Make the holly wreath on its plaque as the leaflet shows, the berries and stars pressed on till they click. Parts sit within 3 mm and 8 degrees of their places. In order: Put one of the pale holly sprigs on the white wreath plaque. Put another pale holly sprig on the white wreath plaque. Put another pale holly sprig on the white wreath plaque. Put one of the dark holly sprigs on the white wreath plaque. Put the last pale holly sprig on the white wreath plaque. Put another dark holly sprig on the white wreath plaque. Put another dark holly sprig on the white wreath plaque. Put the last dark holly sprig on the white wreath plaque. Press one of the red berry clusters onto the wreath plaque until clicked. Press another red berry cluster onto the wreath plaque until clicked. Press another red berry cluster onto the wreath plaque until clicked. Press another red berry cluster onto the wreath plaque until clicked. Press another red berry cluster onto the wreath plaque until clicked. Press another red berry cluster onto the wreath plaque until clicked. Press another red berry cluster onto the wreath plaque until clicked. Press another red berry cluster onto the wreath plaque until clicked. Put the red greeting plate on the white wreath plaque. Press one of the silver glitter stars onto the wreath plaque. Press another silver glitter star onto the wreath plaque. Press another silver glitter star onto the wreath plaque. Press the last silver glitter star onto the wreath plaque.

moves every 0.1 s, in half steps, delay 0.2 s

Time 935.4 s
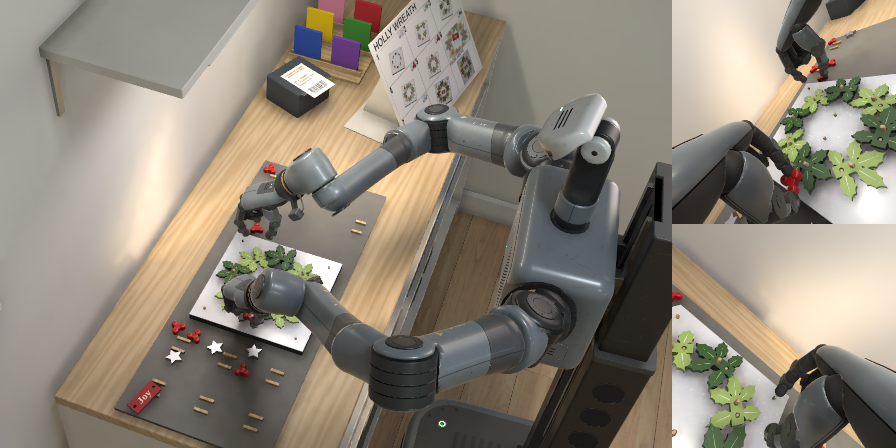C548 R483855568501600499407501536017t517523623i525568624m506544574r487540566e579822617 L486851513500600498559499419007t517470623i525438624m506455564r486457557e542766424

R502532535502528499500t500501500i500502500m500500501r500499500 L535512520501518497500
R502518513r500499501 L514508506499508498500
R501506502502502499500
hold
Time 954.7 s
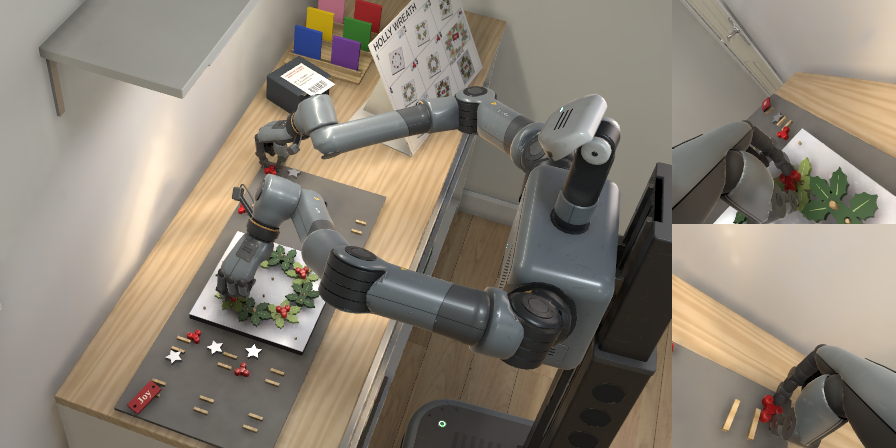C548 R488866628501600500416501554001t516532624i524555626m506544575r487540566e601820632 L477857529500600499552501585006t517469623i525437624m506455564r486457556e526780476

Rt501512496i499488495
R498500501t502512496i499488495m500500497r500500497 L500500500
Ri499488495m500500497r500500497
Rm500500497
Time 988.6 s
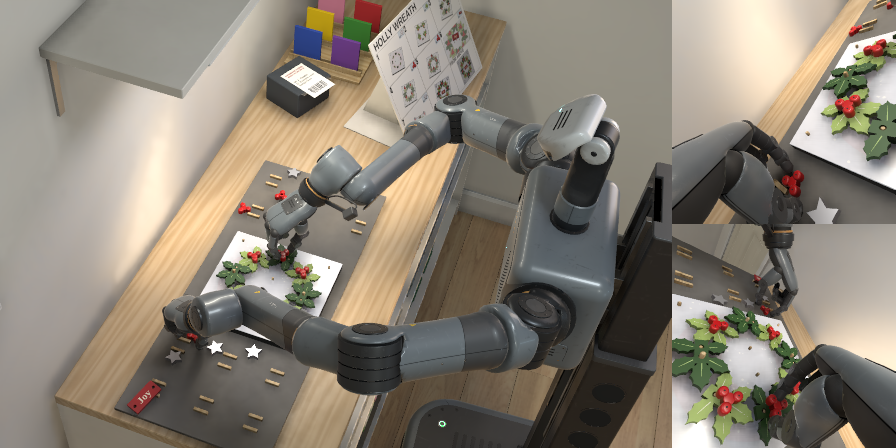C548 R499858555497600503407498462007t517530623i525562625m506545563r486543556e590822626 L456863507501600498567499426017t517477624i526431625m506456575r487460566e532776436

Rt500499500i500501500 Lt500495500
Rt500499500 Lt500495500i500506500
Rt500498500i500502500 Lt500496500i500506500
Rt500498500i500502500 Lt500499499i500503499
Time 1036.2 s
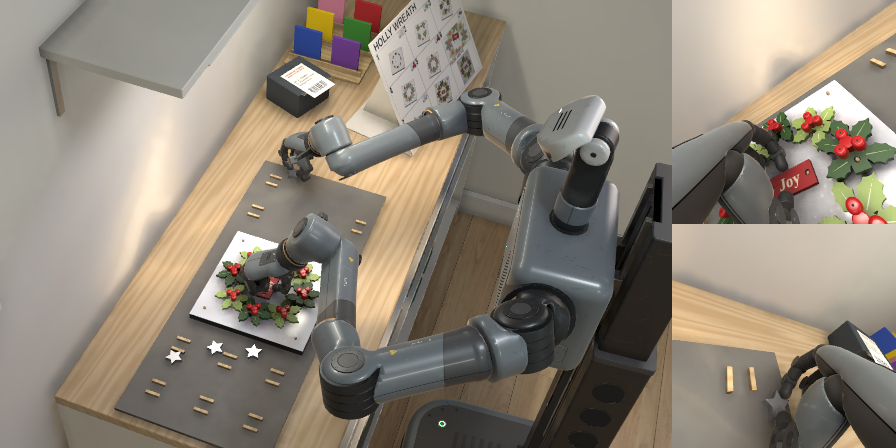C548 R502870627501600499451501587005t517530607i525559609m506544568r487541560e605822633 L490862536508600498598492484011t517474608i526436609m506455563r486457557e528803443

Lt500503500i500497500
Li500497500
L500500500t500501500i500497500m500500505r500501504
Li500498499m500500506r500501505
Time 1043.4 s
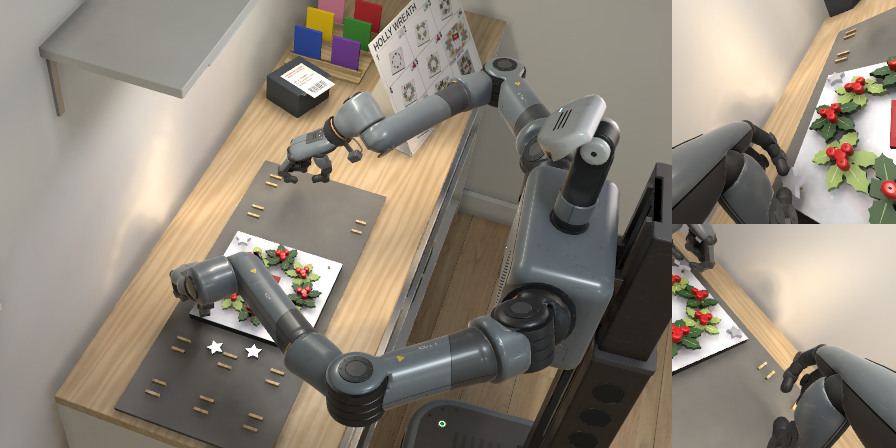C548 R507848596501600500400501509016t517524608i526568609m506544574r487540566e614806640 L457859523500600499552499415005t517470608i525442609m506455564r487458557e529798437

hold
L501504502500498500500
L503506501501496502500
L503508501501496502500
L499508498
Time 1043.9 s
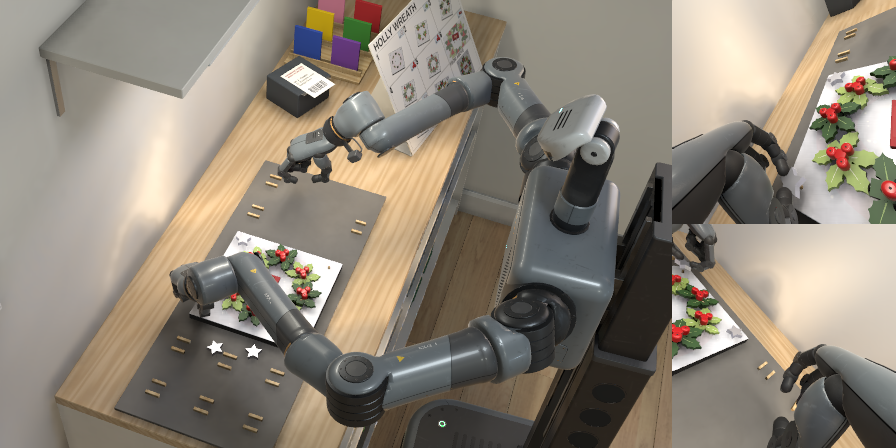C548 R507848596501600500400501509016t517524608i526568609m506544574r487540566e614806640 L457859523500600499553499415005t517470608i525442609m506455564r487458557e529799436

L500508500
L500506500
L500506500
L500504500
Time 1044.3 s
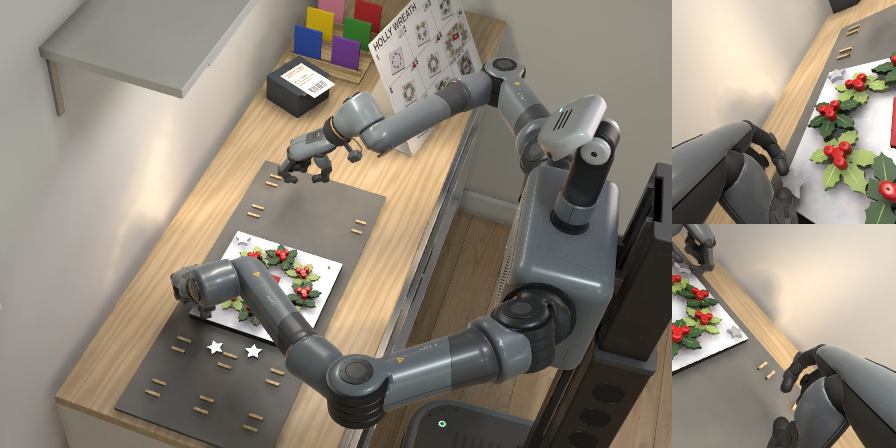C548 R507848596501600500400501509016t517524608i526568609m506544574r487540566e614806640 L457861523500600499554500416005t517470608i525442609m506455564r487458557e529799436

hold
hold
L500502500
hold
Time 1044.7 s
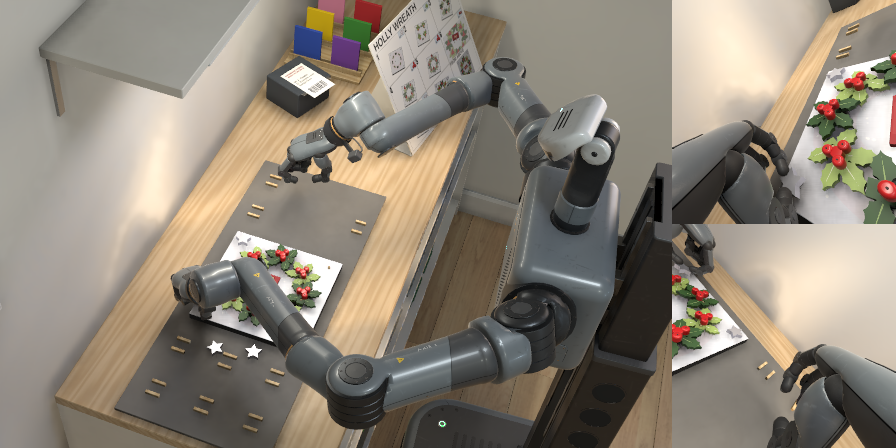C548 R507848596501600500400501509016t517524608i526568609m506544574r487540566e614806640 L457861523500600499554500416005t517470608i525442609m506455564r487458557e529799436

L500498500
L502492499
L502490499
L502494499500500504500
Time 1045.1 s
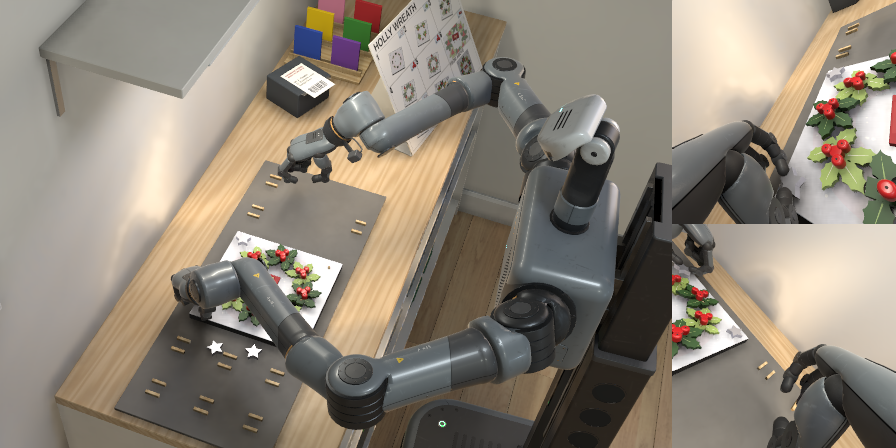C548 R507848596501600500400501509016t517524608i526568609m506544574r487540566e614806640 L458861523500600499554499416005t517470608i525442609m506455564r487458557e530799436

hold
L500504500499500503500
L498506501
L500508500
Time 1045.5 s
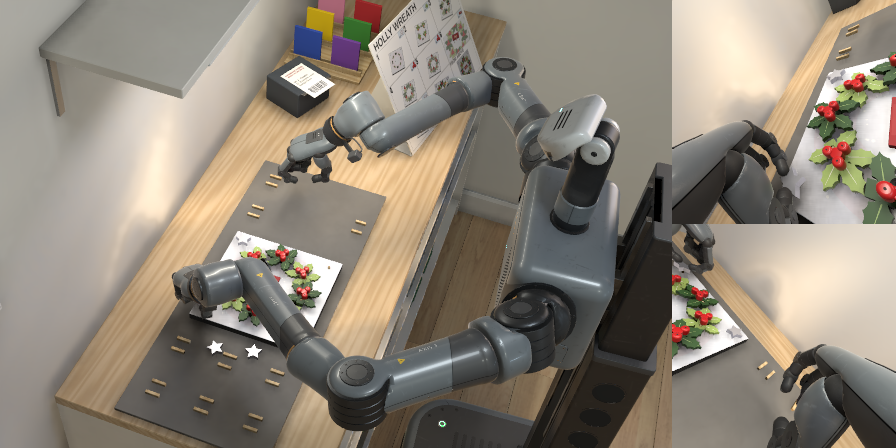C548 R507848596501600500400501509016t517524608i526568609m506544574r487540566e614806640 L458860523498600499554501416005t517470608i525442609m506455564r487458557e530799435

L502506499
L500506500
L500504500
L501502502
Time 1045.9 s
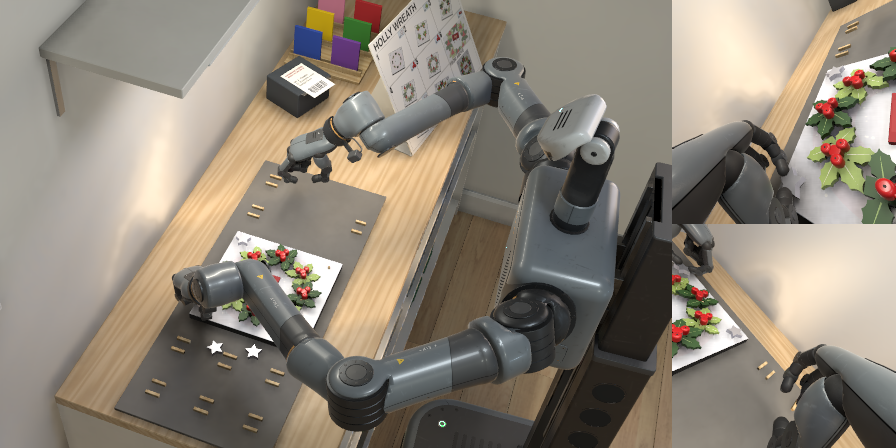C548 R507848596501600500400501509016t517524608i526568609m506544574r487540566e614806640 L458861523497600499554501416005t517470608i525442609m506455564r487458557e530800436

hold
hold
L500504500i500507495r500499500
L500508500
L500510500
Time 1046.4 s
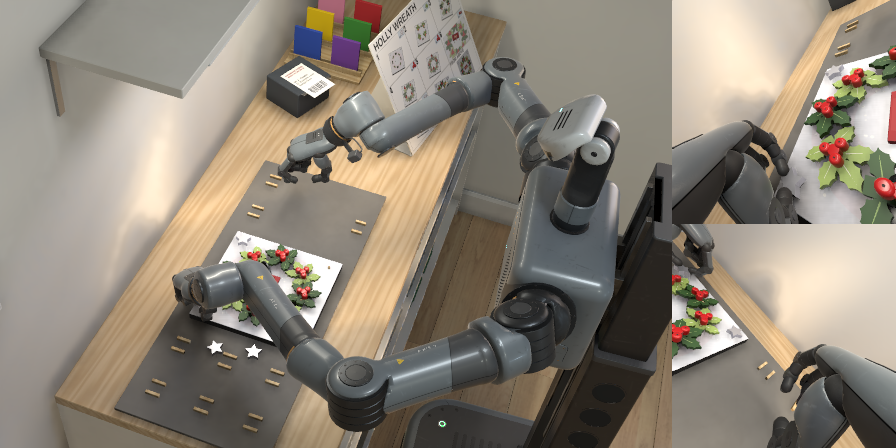C548 R507848596501600500400501509016t517524608i526568609m506544574r487540566e614806640 L458862523497600499554501416005t517470608i525442609m506455564r487458557e530800436

L500512500
hold
hold
L500508500
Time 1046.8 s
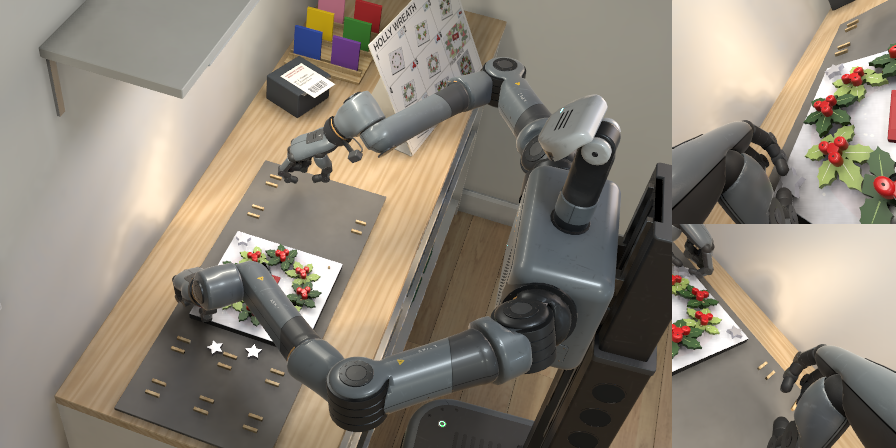C548 R508848596501600500400501509016t517524608i526568609m506544574r487540566e614806640 L458863523497600499554501416005t517470607i525442608m506455564r486457557e530800436

L500506500
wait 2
L500504500t501497499i500504498
L500502500t500500499i500501500
L500494500t500501500i500499500
L499486498500498500500t500502500i500498500
L501478488500494500500t500503501i500497500
L508476471500488500500t500506501i501492500m500501504r500501503
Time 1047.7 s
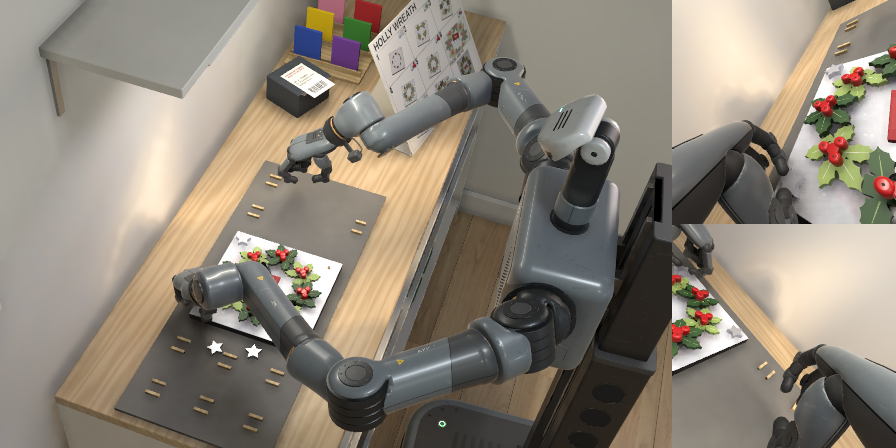C548 R507848596501600500400501509016t517524608i526568609m506544574r487540566e614806640 L458862523497600499554501416006t517471607i525441609m506455564r486457557e530800436

L521484440501476497500i501492500m500500506r500502506e527474443
L531496412500464496500t501502500m500500506r500503507
L530510410500464496500m500500506r500502506
L524522427501470497500m500500505r500501504
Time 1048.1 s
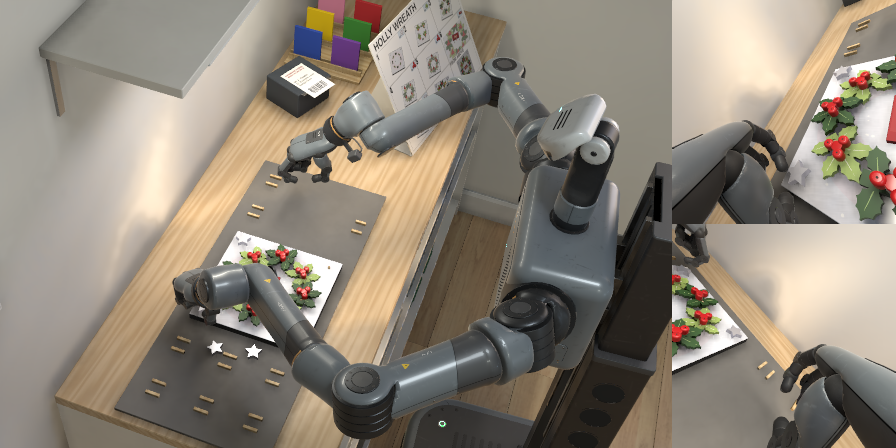C548 R507848597501600500400501509016t517524608i526568609m506544574r487540566e614806640 L460858517498600499563500422014t516476608i526435609m506456567r487458559e533796429

L511526461501482497500m500501504r500500503
L505524488i500499500
L500514500
R501500502 L500506500m500500501
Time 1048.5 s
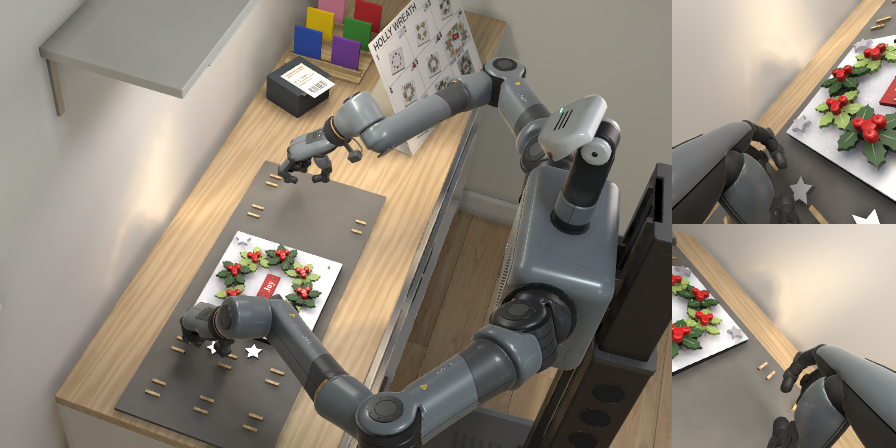C548 R507848596501600500400501509016t517524608i526568609m506544574r487540566e614806640 L465862501500600499578499438015t517476608i526432609m506456574r487460566e540796417

hold
hold
L502502499
R500500500 L502506499
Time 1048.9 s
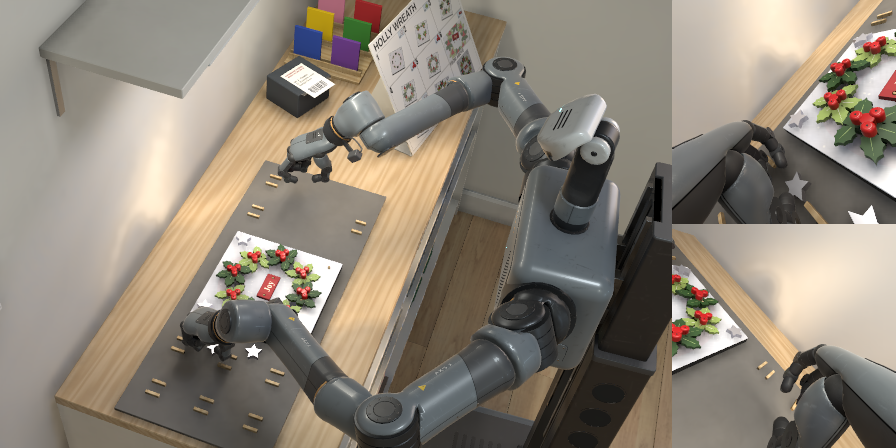C548 R508848596501600500400501509016t517524608i526568609m506544574r487540566e614806640 L465864501501600499578499438015t517476608i526431609m506456575r487460567e540796417

L504508498
L504510498
L502510499
L500510500
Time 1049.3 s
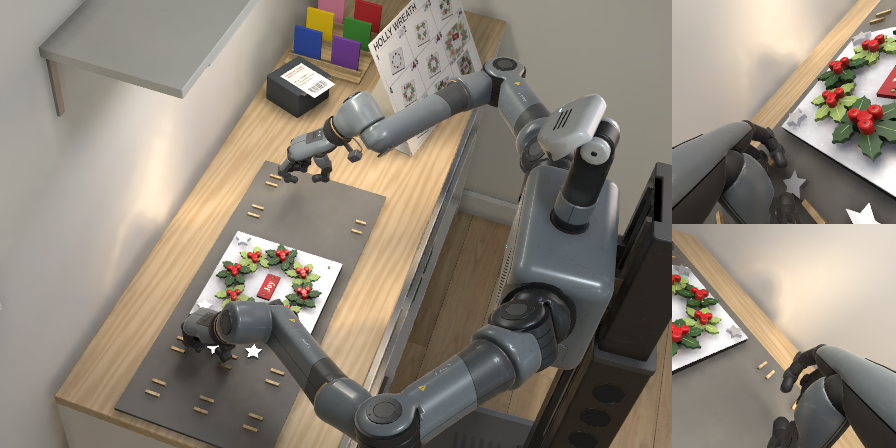C548 R507848597501600500400501509016t517524608i526568609m506544574r487540566e614806640 L465865501501600499578499438015t517476608i526431609m506456575r487460567e540797417

L500506500
L500504500500498500500
hold
hold
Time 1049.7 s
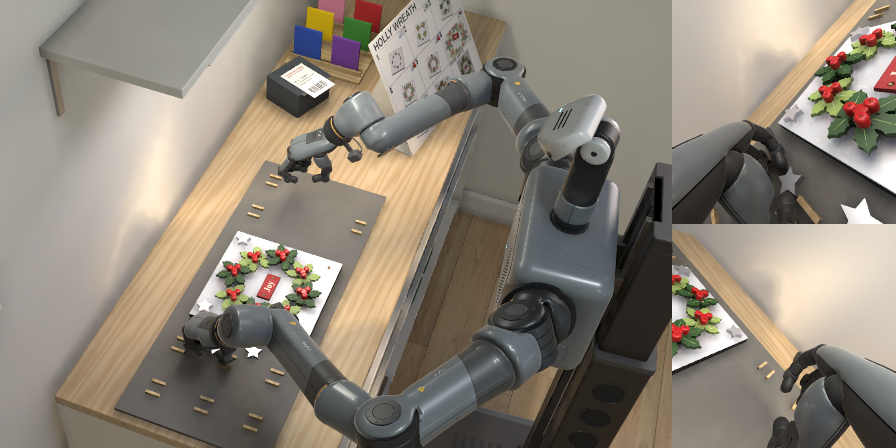C548 R507848597501600500400501509016t517524608i526568609m506544574r487540566e614806640 L465867500501600499578499438015t517476608i526431609m506456575r487460567e540798417

hold
Lt500495500i500505500
hold
hold
Lt500498500i500505500
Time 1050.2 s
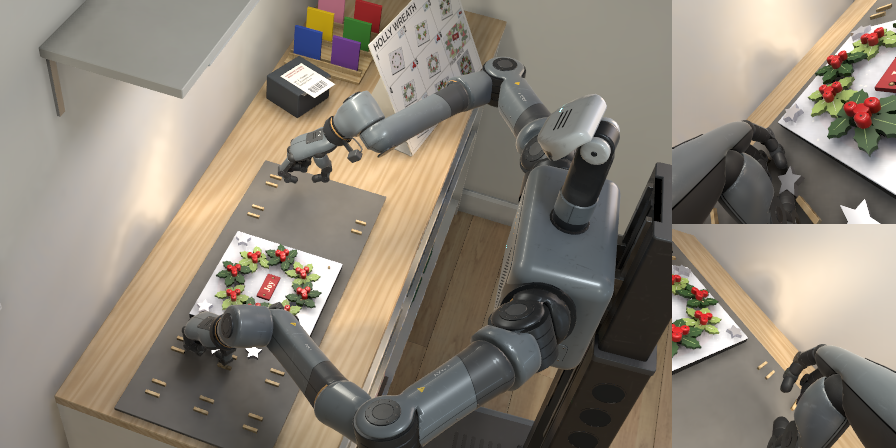C548 R507848596501600500400501509016t517524608i526568609m506544574r487540566e614806640 L465867501501600499579499438012t517474608i526433609m506456575r487460567e540798417

Li500505500
Lt500499500
Lt500498500i500505500
Lt500497500i500505500
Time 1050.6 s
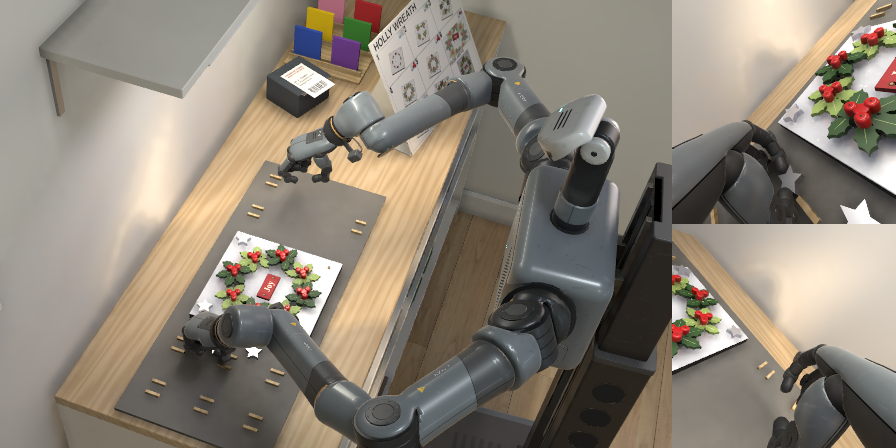C548 R507848596501600500400501509016t517524608i526568609m506544574r487540566e614806640 L465867501501600499579499438006t517471608i525440609m506456575r487460567e540798417

Lt500501500i500501500
Lt500498498i500502498m500500499r500500499
Lt501496497i500504497m500500497r500500497
hold
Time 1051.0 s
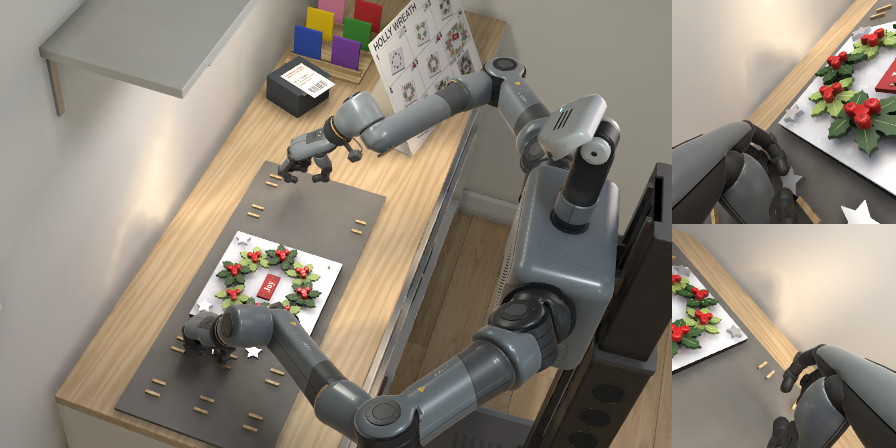C548 R508848597501600500400501509016t517524608i526568609m506544574r487540566e614806640 L465867501501600499579499438005t517471608i525441609m506456575r487460567e540798417

Lt501494499i500505498m500500497r500500497
L500492500m500500497r500500497
L502480499t501494498i500506497m500500497r500500497
L512462510500504500500m500500497r500500497
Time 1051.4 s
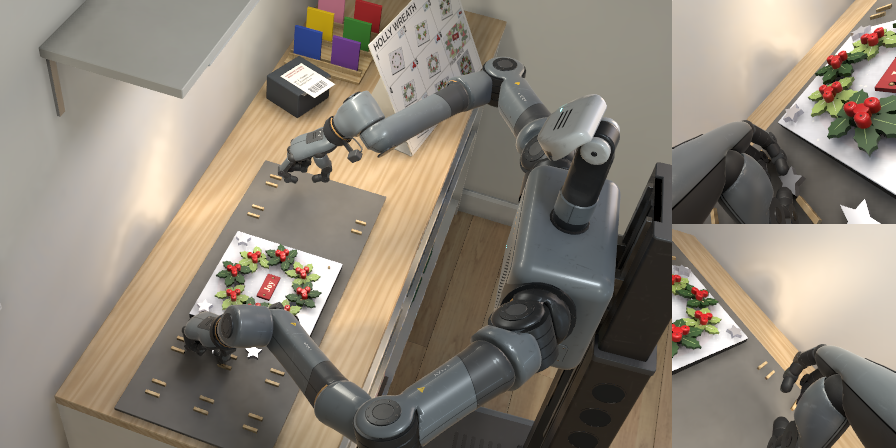C548 R507848596501600500400501509016t517524608i526568609m506544574r487540566e614806640 L465866500501600499579499438004t517470608i525441609m506456571r487460563e540798417

L530448527498506501500
L551440551498510501500m500500497r500499497
L573442573500514500500e494476510
L587456586499516498500t501494498i499507496m500500497r500499498e488482515
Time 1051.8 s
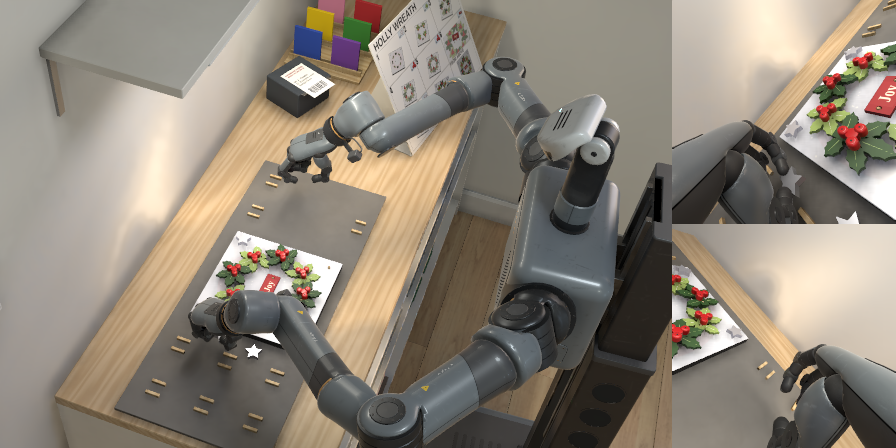C548 R507848596501600500400501509016t517524608i526568609m506544574r487540566e614806640 L470858504500600498577499436004t517470608i525441609m506456568r487460560e541795417

L592474588499516498500m500500497r500499498e481494525
L592488588500518500500
L590498584502518499500m500499498r500499499
L588504585501518497500
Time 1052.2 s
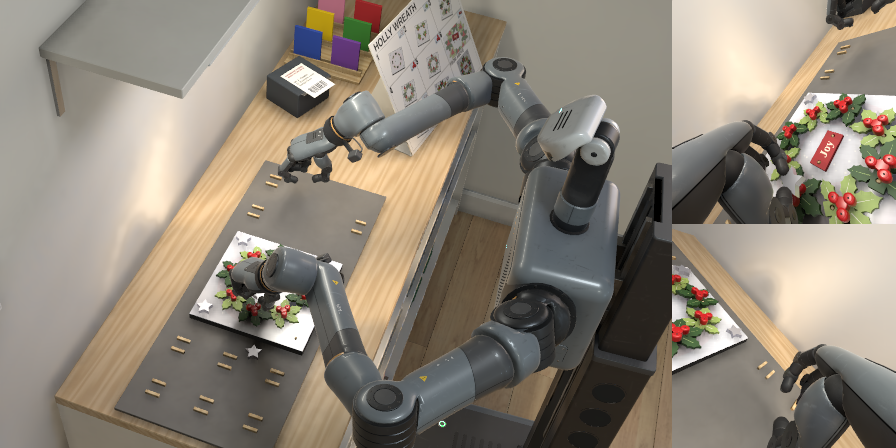C548 R508848597501600500400501509016t517524608i526568609m506544574r487540566e614806640 L489850523500600498568498427004t517470608i525441609m506456565r487458557e539792420

L588510585499518498500
L587520582500516500500t502495498i500506497r500499500
L579532572502514499500t502497499i500504498
L561540554502512499500t502496499i500505497m500500501r500500501e483530547
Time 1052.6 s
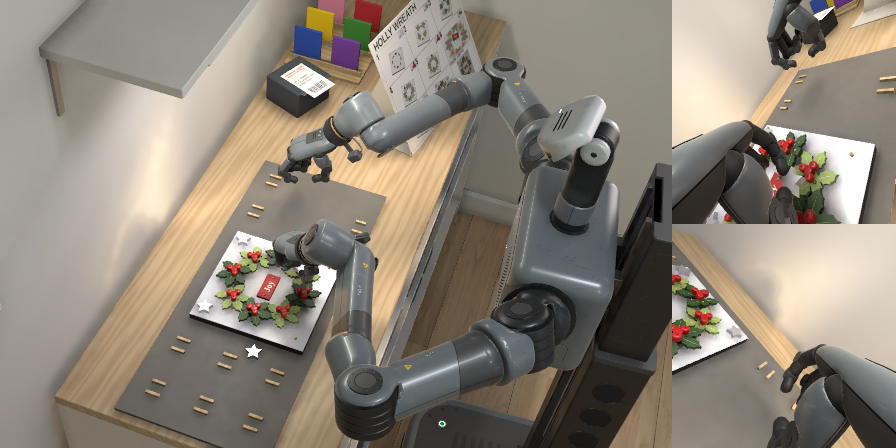C548 R507848597501600500400501509016t517524608i526568609m506544574r487540566e614806640 L510852544500600498557498418005t517470608i525441609m506455563r486458556e531798433

L538538535500508500500
L518524518
L507512505
Lt501495498i500506497r500500499
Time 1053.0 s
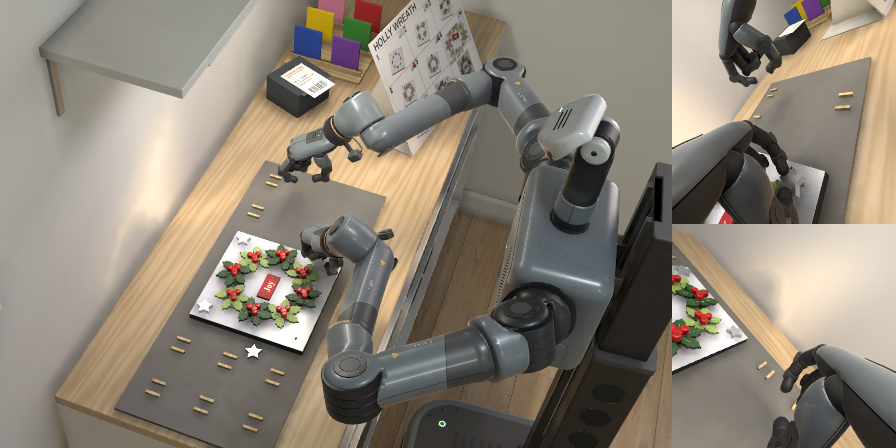C548 R507848597501600500400501509016t517524608i526568609m506544574r487540566e614806640 L520859552500600498552498415005t517470608i525441609m506455564r486457557e528803441

Lm500500499
hold
L500500500501500502500
L500500500504502503500
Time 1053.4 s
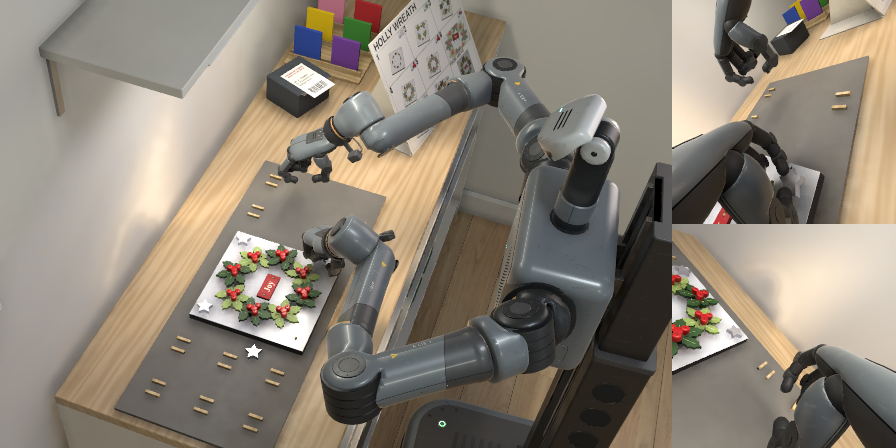C548 R507848596501600500400501509016t517524608i526568609m506544574r487540566e614806640 L520860553500600498552498415005t517470608i525441609m506455564r486457557e528804441

L499502498
L499504498501500502500t501494498
L500506500
L501508502i499507496
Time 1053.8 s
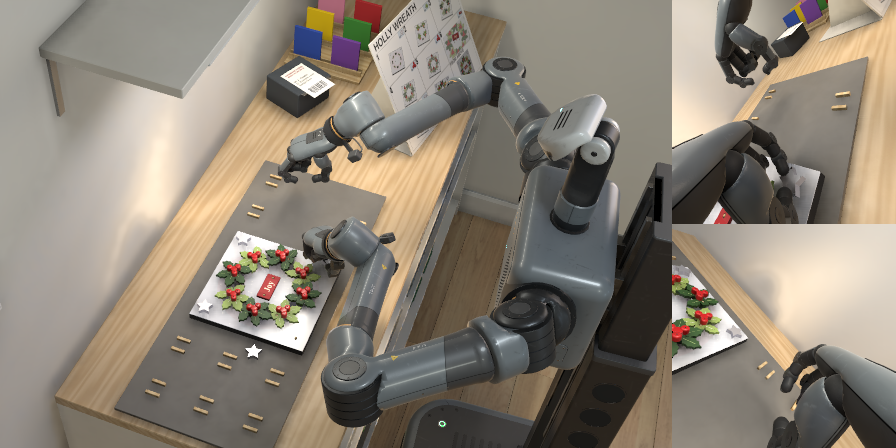C548 R507848596501600500400501509016t517524608i526568609m506544574r487540566e614806640 L520860552499600500551500414005t517470608i525441609m506455563r486457556e529804440

L499508503
L500506500t502495499i500506497
Lt502497499i500504498m500500501
Lm500500502r500500502
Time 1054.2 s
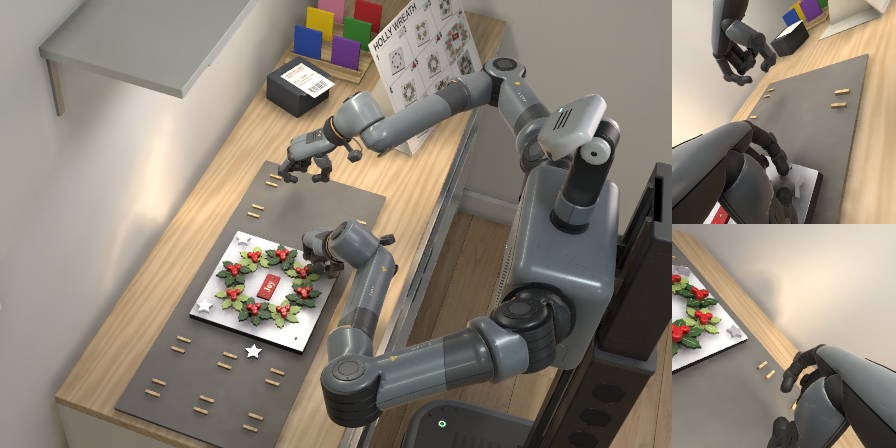C548 R507848597501600500400501509016t517524608i526568609m506544574r487540566e614806640 L520862553499600500551500414005t517470608i525441609m506455563r486457556e529806440

Lt501497499m500500503
Lr500501503
hold
L500502500
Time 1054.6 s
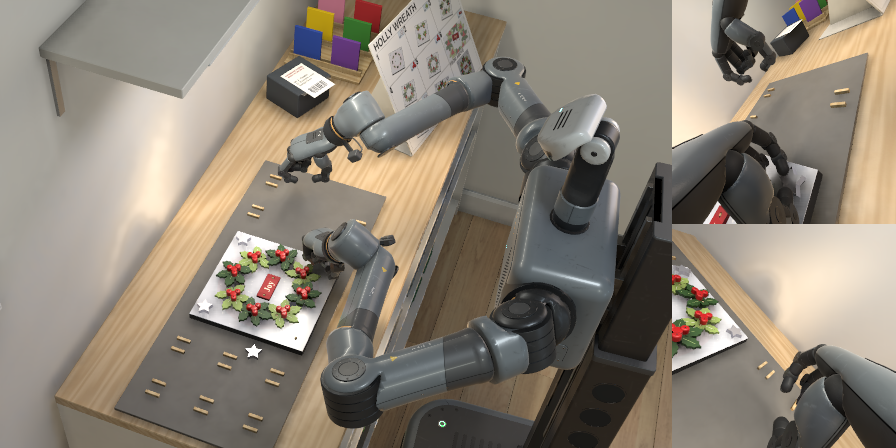C548 R507848597501600500400501509016t517524608i526568609m506544574r487540566e614806640 L520862553499600500551500414005t517470608i525441609m506455566r487458558e529806440

L500506500
L500508500
L499508498i500505497r500500499
L499508498t501496499
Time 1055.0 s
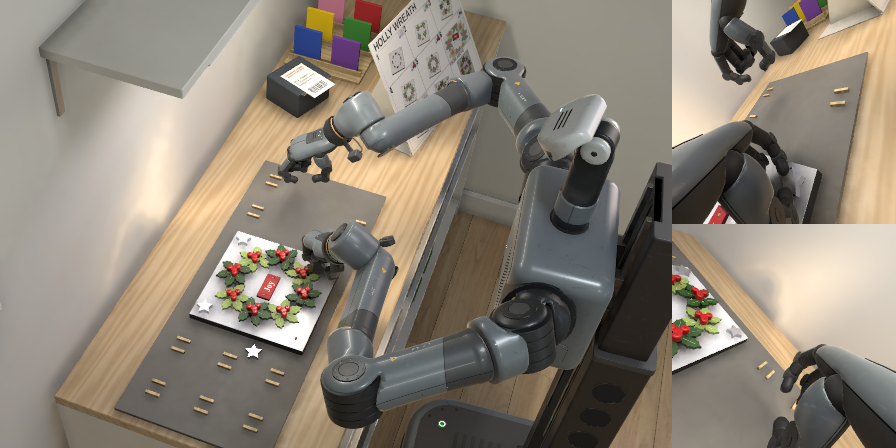C548 R508848596501600500400501509016t517524608i526568609m506544574r487540566e614806640 L520862553498600500551501414005t517470608i525441609m506455566r487458560e529806440

L499510498t501495499m500500499r500499498
L499508498t501494498i500506497m500500498
L501504497r500499498
L499502498i499507497m500500498
hold
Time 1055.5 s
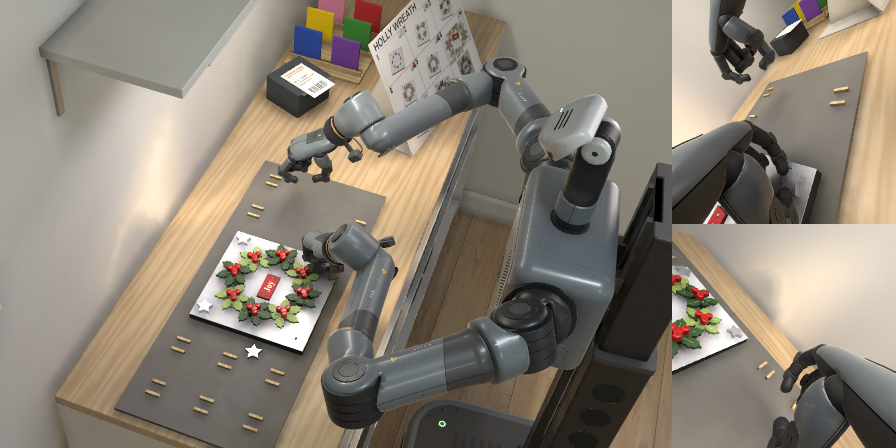C548 R508848597501600500400501509016t517524608i526568609m506544574r487540566e614806640 L520863553498600500551501414005t517470608i525441609m506455565r486457557e529806440

hold
L499500498t501497499i500504498
L499498498t500500499i500500499m500500501
L499488498500502500500t500501500i500499500
L497476495500506500500t500502500i500498500
L491464482500522500500t500503500i500497500
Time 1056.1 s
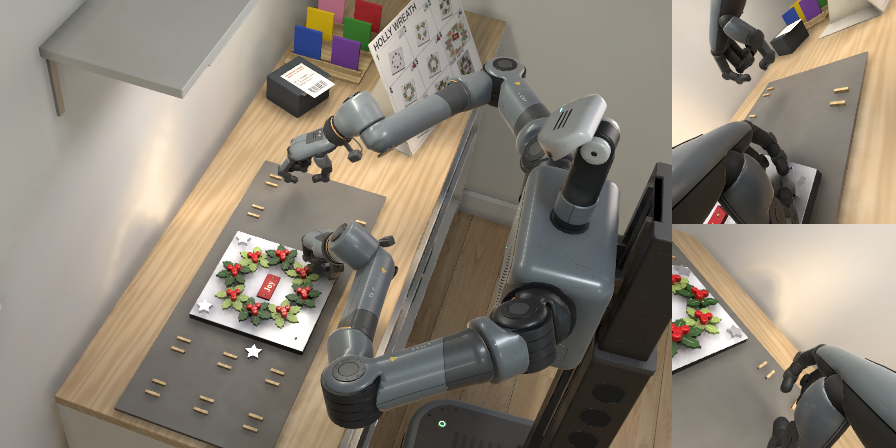C548 R508848597501600500400501509016t517524608i526568609m506544574r487540566e614806640 L520862553499600500551500414005t517470608i525441609m506455564r486457557e529806440

L485460470500540500500t500507500i501491500m500501504r500501504e507436465
Re500502500 L478470462499552498500t500505500m500500506r500502506e512424467
L473484460499560498500t500503500m500500506r500502508
L470490459499564498500m500500506
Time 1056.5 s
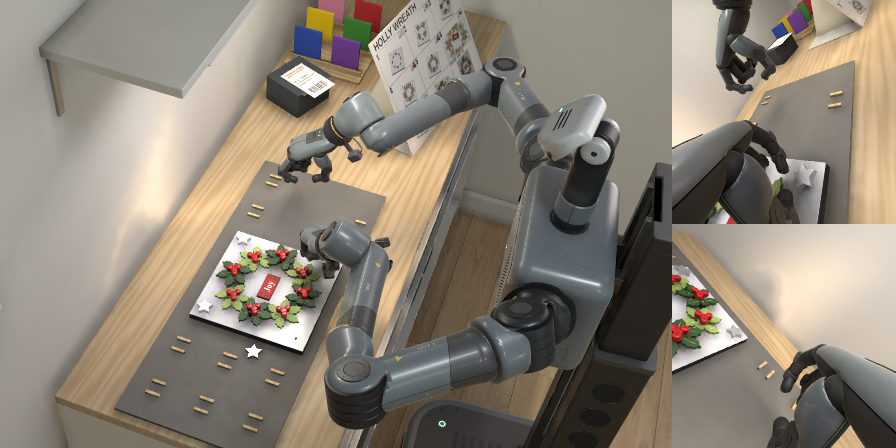C548 R507848597501600500400501509016t517524608i526568609m506544574r487540566e614806640 L518856549498600499537500407010t517473607i525437609m506456565r486458557e530798436

L471494456499564498500m500501505r500500504
L472496458500566500500r500500502e500496500
L472498454499570498500m500500502
L467498445497580499500
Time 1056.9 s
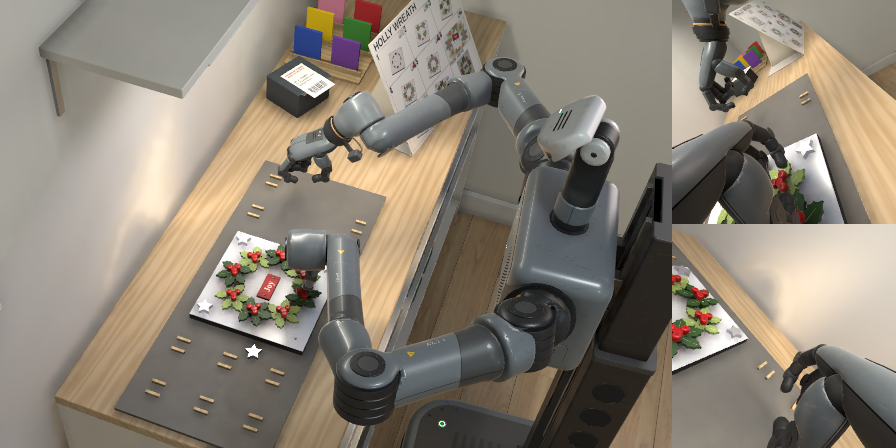C548 R507848597501600500400501509016t517524608i526568609m506544574r487540566e614806640 L511854539498600499486499401016t517476607i526431609m506456574r487459565e532789432

L463500436497592499500
L459500433499596498500e482522548
L458500431498596496500e479512556
L457498434497596499500e480508557
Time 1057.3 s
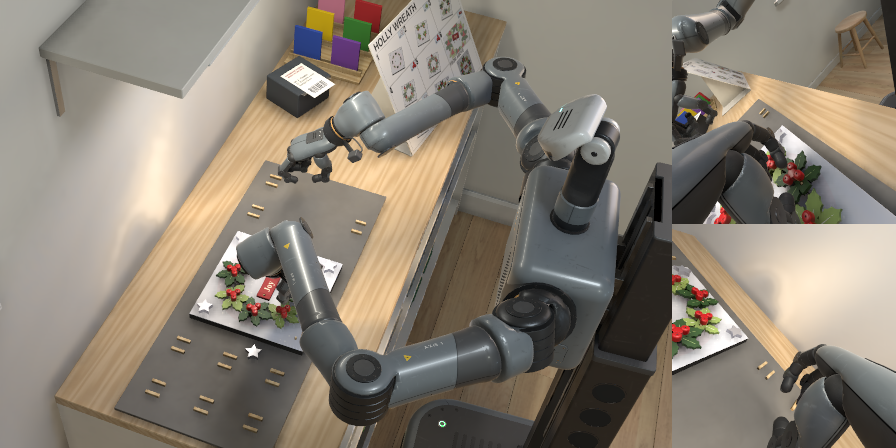C548 R507848596501600500400501509016t517524608i526568609m506544574r487540566e614806640 L504853527498600501430499428016t517476607i526431609m506456575r487460566e529794437

L458498436496596502500e483506556
L459506433496596502500e489504548
L463518436496588500500e490496539
L466534452496570500500e492488538
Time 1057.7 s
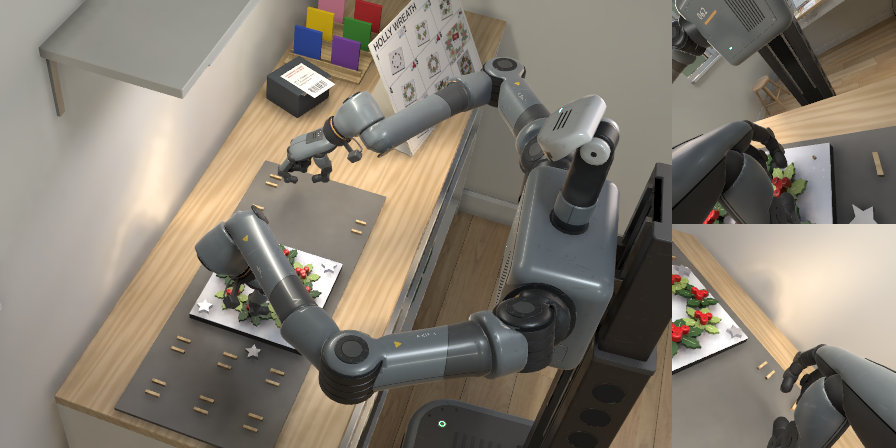C548 R507848597501600500400501509016t517524608i526568609m506544574r487540566e614806640 L496853513498600502400498492016t517476607i526431609m506456575r487460566e526796448

L475542468496550502500e495490530
L486540485496528502500e495500521
L495532494e497506513
L499516498e499506503
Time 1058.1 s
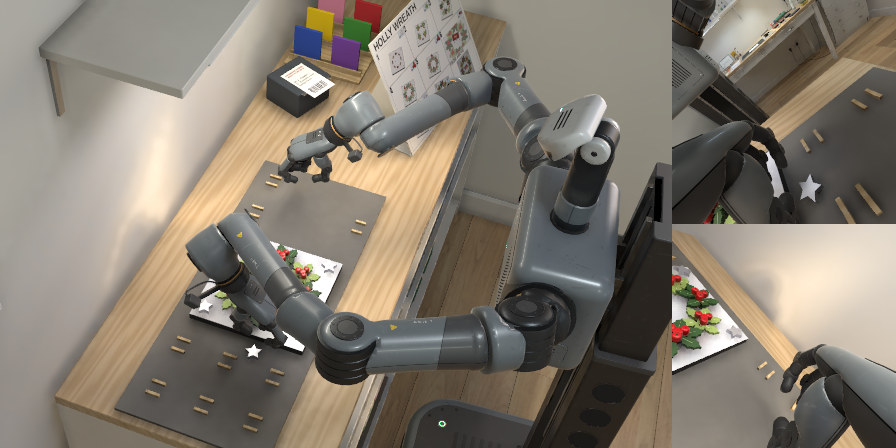C548 R507848596501600500400501509016t517524608i526568609m506544574r487540566e614806640 L490859503499600502406498535016t517476607i526431609m506456575r487460566e525794453

hold
L500500500
hold
hold
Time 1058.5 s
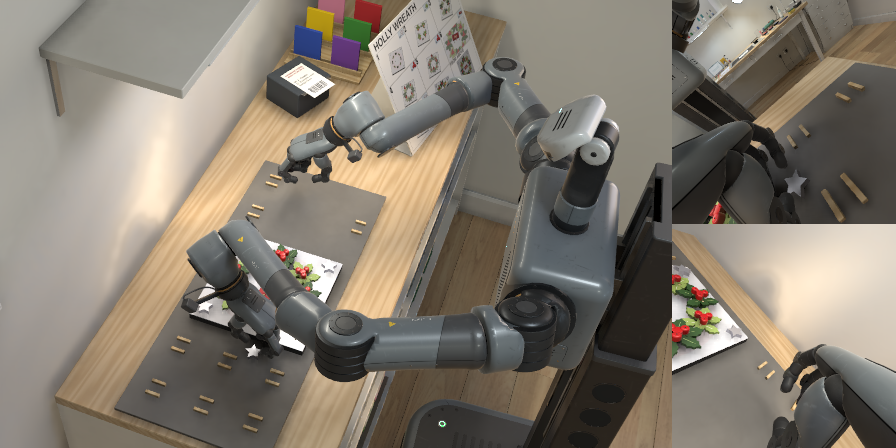C548 R507848596501600500400501509016t517524608i526568609m506544574r487540566e614806640 L489863503499600501408499539016t517476607i526431609m506456575r487460566e525795455

L503502501
L503506501
L500508500
L500512500
